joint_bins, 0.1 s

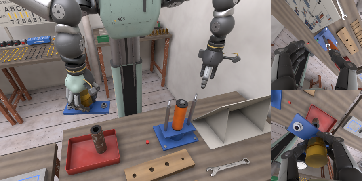R joints 125 46 -130 119 -71 16 -144, 453 -278 338, -7 -3 -100, 51 -86 -1, 37, tips 0 -30 145, 23 9 147, 0 25 146, -23 16 146. L joints 122 46 -126 123 -68 11 -63, 448 239 330, 0 1 -100, 71 -70 -1, 69, tips 0 44 145, 23 -42 146, 0 -42 147, -23 -42 147. Torso joints 852. Base. Camera 917 -206 734, -76 20 -62, 27 96 -3

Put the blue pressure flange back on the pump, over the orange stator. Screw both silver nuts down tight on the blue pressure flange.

128 126 129 128 128 128 130 46 128 128 128 128 128 128 128 128 128 128 128 128 128 130 127 128 128 128 126 139 128 128 128 128 128 128 128 128 128 128 128 128 128 128 144 128
